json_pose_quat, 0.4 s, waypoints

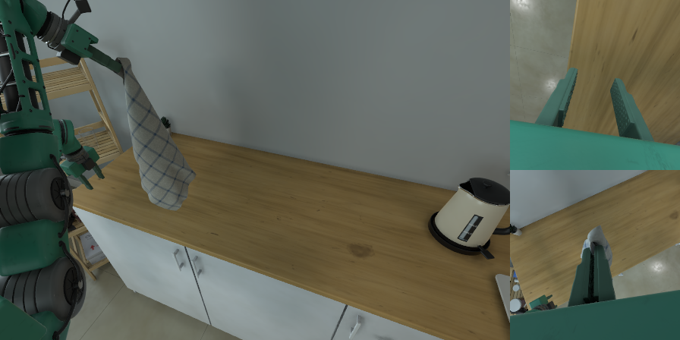R 586 5 1435, 62 -31 -72, -29 -94 16, 2. L 545 290 991, 10 0 -100, 100 0 10, 48. Base. Camera 69 -570 1655, 72 29 -63, 36 -93 -3
{"right": {"position": [0.586, 0.005, 1.435], "rotation": [0.128, 0.920, -0.109, 0.353], "gripper": 0.002}, "left": {"position": [0.545, 0.290, 0.991], "rotation": [0.033, 0.706, 0.707, 0.036], "gripper": 0.048}, "base": [0.000, 0.000, 0.000]}

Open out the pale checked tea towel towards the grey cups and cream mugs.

{"right": {"position": [0.586, 0.006, 1.435], "rotation": [0.121, 0.921, -0.107, 0.354], "gripper": 0.000}, "left": {"position": [0.545, 0.290, 0.990]}}
